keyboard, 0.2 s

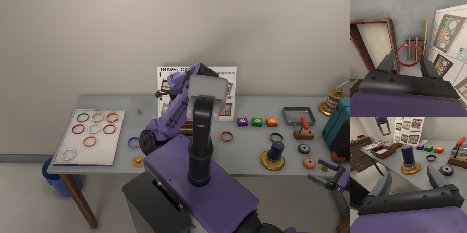R 576 981 641, -69 21 69, 71 0 71, 94. L -13 950 946, -1 100 0, 25 1 97, 66. Base. Camera 1858, -2 71 70, 100 2 0

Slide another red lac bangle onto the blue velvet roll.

L> d39 r5 s17 e5 x2
